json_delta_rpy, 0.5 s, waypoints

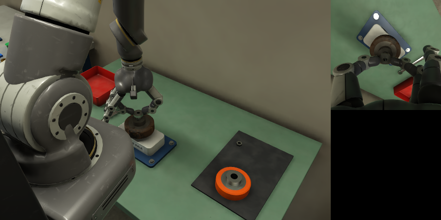R 433 104 134, 0 0 -100, -50 87 0, 23, tips 0 -26 158, 30 101 174, 0 20 160, -30 103 173. Base. Camera -142 -325 727, 67 38 -63, 48 -88 -2

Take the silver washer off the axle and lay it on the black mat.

{"arm": {"position": {"x": 3.2, "y": -16.3, "z": 18.2}, "grip": 0.05, "thumb": {"thumb_x": 0.0, "thumb_y": 3.0, "thumb_z": -2.0}, "index": {"index_x": 0.0, "index_y": -3.4, "index_z": 1.7}, "middle": {"middle_x": 0.0, "middle_y": -5.0, "middle_z": -1.9}, "ring": {"ring_x": 0.0, "ring_y": -6.7, "ring_z": 2.6}}, "base": {"forward": 0.2, "left": 0.0, "turn_left": 0.0}}
